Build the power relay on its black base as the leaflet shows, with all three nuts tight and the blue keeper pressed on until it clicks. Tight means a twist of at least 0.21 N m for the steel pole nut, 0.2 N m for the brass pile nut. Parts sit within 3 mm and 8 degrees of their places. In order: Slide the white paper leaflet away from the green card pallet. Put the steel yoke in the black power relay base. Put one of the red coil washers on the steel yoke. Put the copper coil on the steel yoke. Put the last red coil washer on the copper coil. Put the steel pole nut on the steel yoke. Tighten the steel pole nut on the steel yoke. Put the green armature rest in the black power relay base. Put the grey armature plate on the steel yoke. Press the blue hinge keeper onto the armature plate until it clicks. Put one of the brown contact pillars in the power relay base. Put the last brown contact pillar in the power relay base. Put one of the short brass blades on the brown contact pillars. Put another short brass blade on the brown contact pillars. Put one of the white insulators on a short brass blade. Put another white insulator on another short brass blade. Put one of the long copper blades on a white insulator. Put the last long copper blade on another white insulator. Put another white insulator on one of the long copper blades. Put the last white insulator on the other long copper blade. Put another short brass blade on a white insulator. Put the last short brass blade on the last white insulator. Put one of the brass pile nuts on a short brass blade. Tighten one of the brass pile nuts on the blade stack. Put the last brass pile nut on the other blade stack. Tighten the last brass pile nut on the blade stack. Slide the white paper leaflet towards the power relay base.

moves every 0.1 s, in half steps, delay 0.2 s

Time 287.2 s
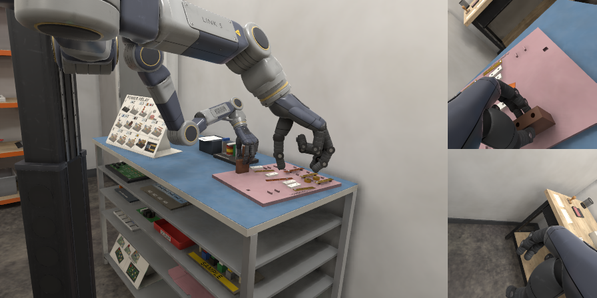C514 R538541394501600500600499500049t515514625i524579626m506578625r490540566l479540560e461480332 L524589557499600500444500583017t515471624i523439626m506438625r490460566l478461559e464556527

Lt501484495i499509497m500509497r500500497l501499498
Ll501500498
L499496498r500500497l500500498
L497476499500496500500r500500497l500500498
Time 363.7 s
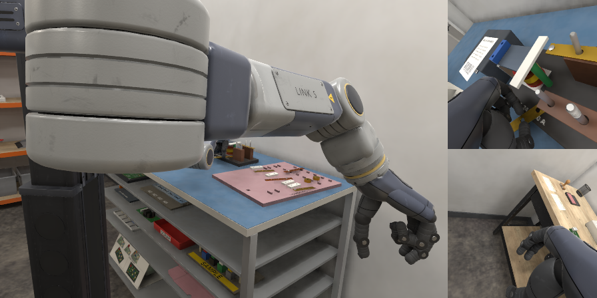C514 R563562353501600499600499497049t515514625i524579626m506578625r490540566l479540560e485501293 L499600604500600500519500402004t518468607i518441608m507455563r490458556l478458551e479573507

L485438496500510500500
L493436500500520500500
L496440501499530498500
L500444500499540498500
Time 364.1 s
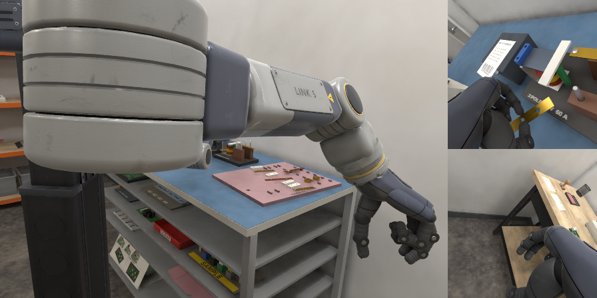C514 R563562353501600499600499497049t515514625i524579626m506578625r490540566l479540560e485501293 L495587603500600500512500401004t518468607i518441608m507455563r490458556l478458551e478571510

L507448500499544498500
L513454498499544498500
L525466498497544499500
L534476497497544499500
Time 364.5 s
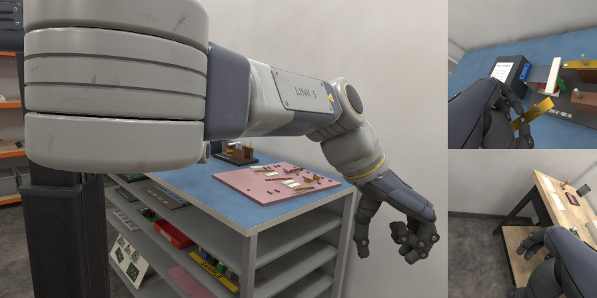C514 R563562353501600500600499497049t515514625i524579626m506578625r490540566l479540560e485501293 L496577603501600499484499401004t518468607i518441608m507455563r490458556l478458551e477567515

L538486496498542497500
L541494497498542497500
L545500496499544498500
L548500497499544498500
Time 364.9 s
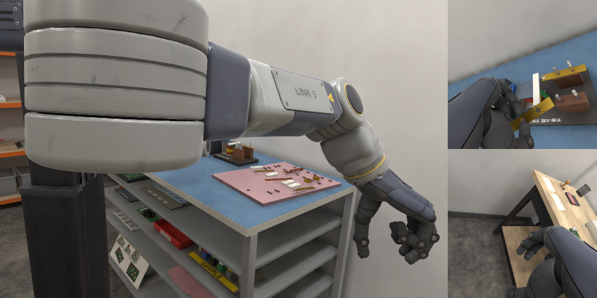C514 R563562353501600500600499497049t515514625i524579626m506578625r490540566l479540560e485501293 L504573602501600497452498412004t518468607i518441608m507455563r490458556l478458551e478563520

L547502498497538499500
L542504498499530498500
L528512495500518500500
L514518496500506500500
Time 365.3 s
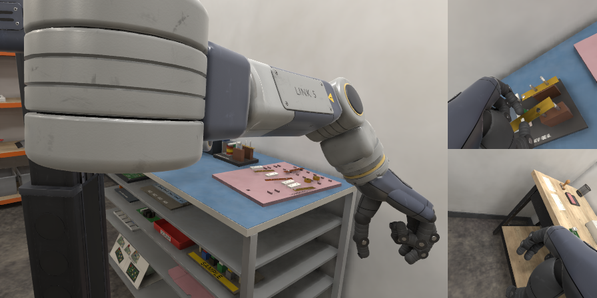C514 R563562353501600500600499497049t515514625i524579626m506578625r490540566l479540560e485501293 L515573602500600495427497431004t518468607i518441608m507455563r490458556l478458551e480558524

L503512498
hold
hold
Lt500490494r500499500
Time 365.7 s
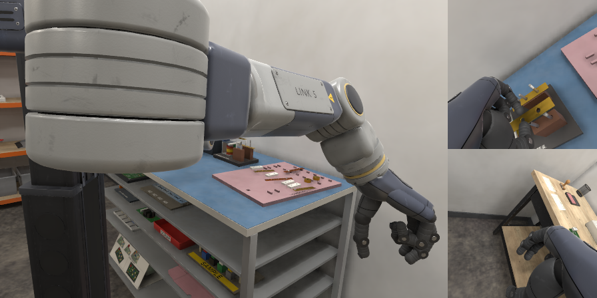C514 R563562353501600500600499497049t515514625i524579626m506578625r490540566l479540560e485501293 L518576601500600495424497435004t518468607i518441608m507455563r490458556l478458551e480559523

hold
L499502498499502503500
L501506497497504509500
L501506497495504511500
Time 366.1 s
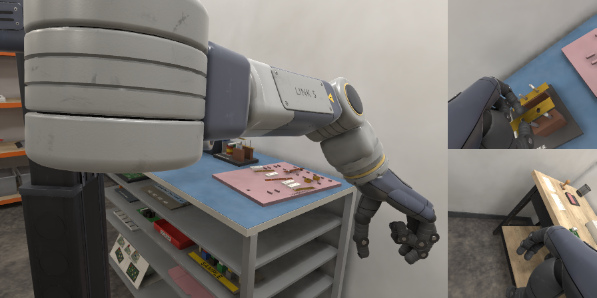C514 R563562353501600499600499497049t515514625i524579626m506578625r490540566l479540560e485501293 L518577601499600495424496436004t517467607i518441608m507455563r490457556l478458551e480559523

L499504498
L497502499
L496502498
hold
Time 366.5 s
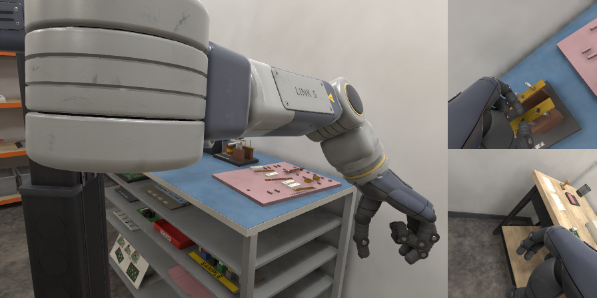C514 R563562353501600499600499497049t515514625i524579626m506578625r490540566l479540560e485501293 L518578601494600493423491437004t517467607i518441608m507455563r490457556l478458551e480557524

hold
hold
L499498498502498499500
L501496497505496497500
L499498496505494497500
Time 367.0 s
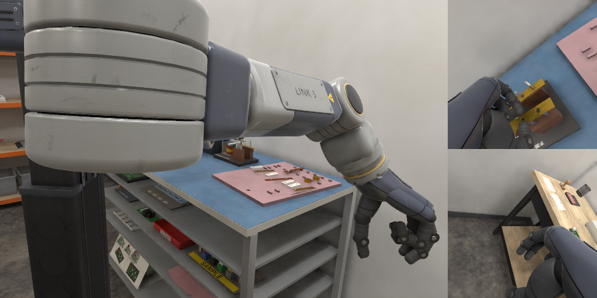C514 R563562353501600499600499497049t515514625i524579626m506578625r490540566l479540560e485501293 L518578601494600493423491437004t517467607i518441608m507455563r490457556l478458551e480558524

L498500497
L499502498
L501502502
L498500501
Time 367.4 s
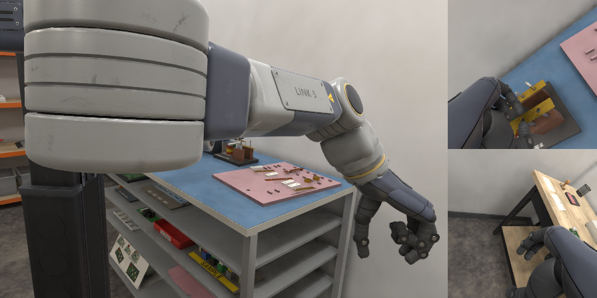C514 R563562353501600500600499497049t515514625i524579626m506578625r490540566l479540560e485501293 L518579601496600495425494434004t517467607i518441608m507455563r490457556l478458551e480559522

L496498501
L496498498
hold
L499500496
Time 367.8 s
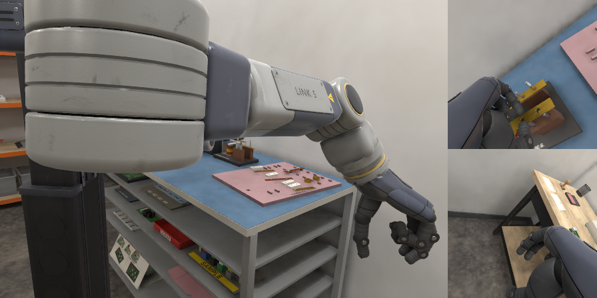C514 R563562353501600499600499497049t515514625i524579626m506578625r490540566l479540560e485501293 L518579601496600495425494434004t517467607i518441608m507455563r490457556l478458551e480559522

hold
L501500497
L499500498
L497502499
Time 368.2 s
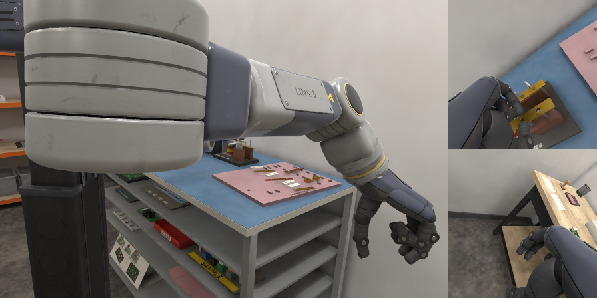C514 R563562353501600499600499497049t515514625i524579626m506578625r490540566l479540560e485501293 L519579601496600495425494434004t517467607i518441608m507455563r490457556l478458551e480560522

L497504502
L498504501
L500502500
hold
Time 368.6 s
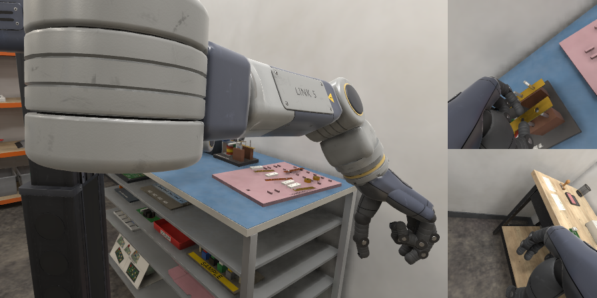C514 R563562353501600499600499497049t515514625i524579626m506578625r490540566l479540560e485501293 L519580601496600495425494434004t517467607i518441608m507455563r490457556l478458551e480560522

L497500499
L496500498
L495500496
L497502495
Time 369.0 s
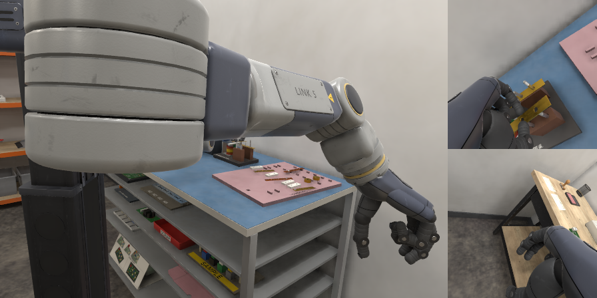C514 R563562353501600499600499497049t515514625i524579626m506578625r490540566l479540560e485501293 L519581601496600495425494435004t517467606i518441608m507455563r490457556l478458551e480560522

hold
L499502498
L500506500t500492496
L500510500
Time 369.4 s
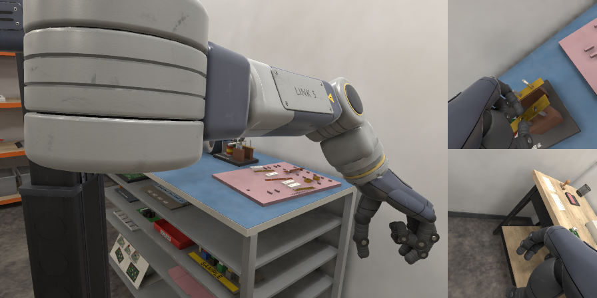C514 R563562353501600500600499497049t515514625i524579626m506578625r490540566l479540560e485501293 L518581601496600496425494434003t517466606i518441608m507455563r490457556l478458551e480560522

L499498498
hold
L501498502
hold
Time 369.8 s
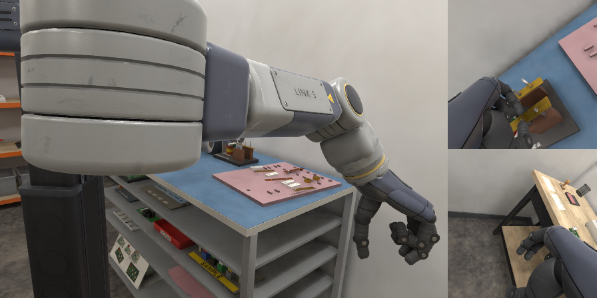C514 R563562353501600500600499497049t515514625i524579626m506578625r490540566l479540560e485501293 L518581601496600495425494434003t517466606i518441608m507455563r490457556l478458551e480560522

hold
hold
L500500500503500501500
L499500498507500503500
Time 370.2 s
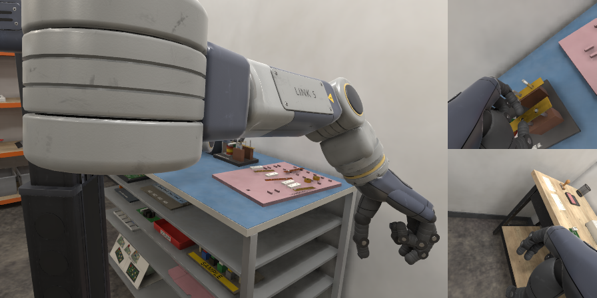C514 R563562353501600500600499497049t515514625i524579626m506578625r490540566l479540560e485501293 L518581601496600495425494434003t517467606i518441608m507455563r490457556l478458551e480560522

L499500498509498506500
L499502498512498507500
L499502498512498507500
L499504498512496507500
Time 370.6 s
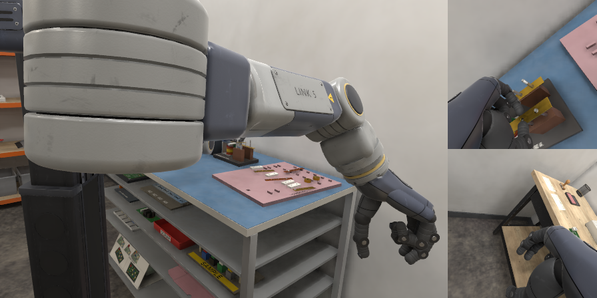C514 R563562353501600500600499497049t515514625i524579626m506578625r490540566l479540560e485501293 L518581601492600502425496433004t516467606i518441608m507455563r490457556l478458551e480563519

L499504498512496507500
L499504498
L497504499
L498504501
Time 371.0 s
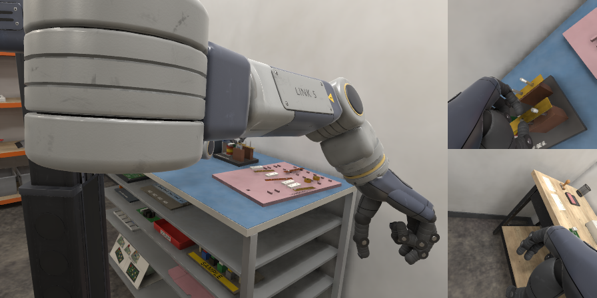C514 R563562353501600500600499497049t515514625i524579626m506578625r490540566l479540560e485501293 L518582601488599509427497432004t516467607i518441608m507455563r490457556l478458551e480565517

L498504501
L498504501
L499506498
L499506498
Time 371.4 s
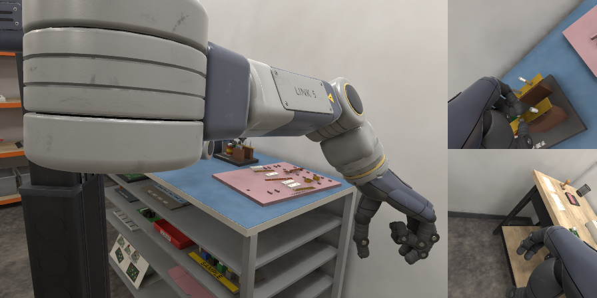C514 R563562353501600500600499497049t515514625i524579626m506578625r490540566l479540560e485501293 L518584601488599509427497432004t516467607i518441608m507455563r490457556l478458551e480566516

L498506501
L497506499
L499506498
hold
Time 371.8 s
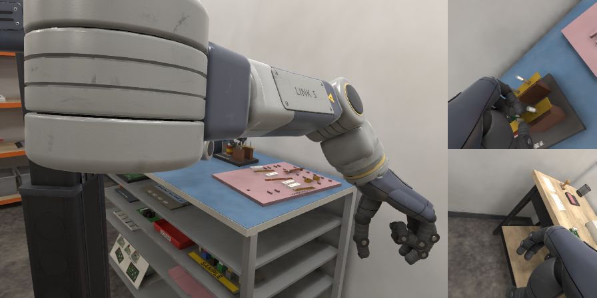C514 R563562353501600500600499497049t515514625i524579626m506578625r490540566l479540560e485501293 L518585601488599509427497432004t516467607i518441608m507455563r490457556l478458551e480566516

hold
hold
L497498499498500497500
L497500499493500490500
L496502501490500485500
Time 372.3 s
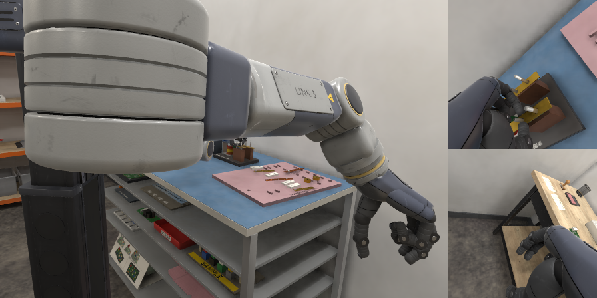C514 R563562353501600500600499497049t515514625i524579626m506578625r490540566l479540560e485501293 L518586601488599509427497432004t516467607i518441608m507455563r490457556l478458551e480566516

L496504501489500483500
L496504501491500487500
L497502499
hold
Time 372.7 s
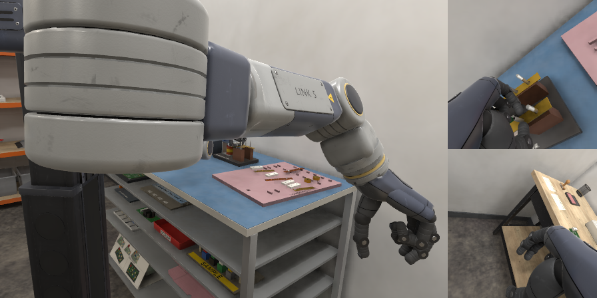C514 R563562353501600500600499497049t515514625i524579626m506578625r490540566l479540560e485501293 L518587601499600501427500432004t516467607i518441608m507455563r490457556l478458551e479565517

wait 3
L497500499
hold
hold
Lt501495497i501505497
L497498499t500501500i500501500
Lt500502500i500499500
Lt500503501i500497500
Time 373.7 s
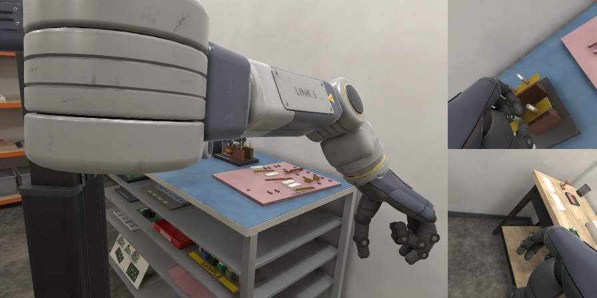C514 R563562353501600500600499497049t515514625i524579626m506578625r490540566l479540560e485501293 L518587601500600500427500432004t517467607i518441608m507455563r490457556l478458551e479565517

Lt500504500i500495500
Lt500504500i499493500m500501504r500502502l500501501
Lm500500506r500502506l501502505
Li499498500m500500506r500500505l500501504
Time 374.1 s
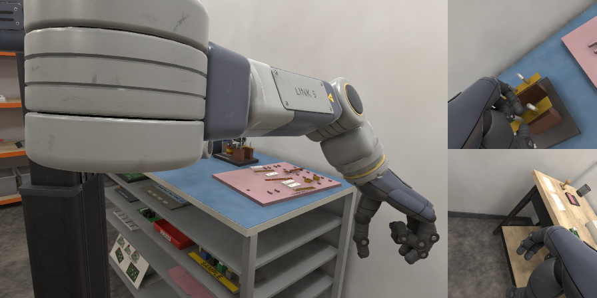C514 R563562353501600499600499497049t515514625i524579626m506578625r490540566l479540560e485501293 L518587601500600500427500432010t517471607i518437608m507455563r490457556l478458551e479565517

Lt501500499m500500506r500501504l500501503
L499496498i500500499m500501505r500500502l500500502
Lm500501504r500500502
Lr500500502l501500502
